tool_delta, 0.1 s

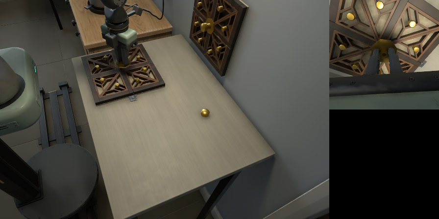R -128 513 620, 0 100 0, 82 0 -58, 17. Camera 1403, 3 79 62, 100 -4 0

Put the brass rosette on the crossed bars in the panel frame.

R497490503500500497483
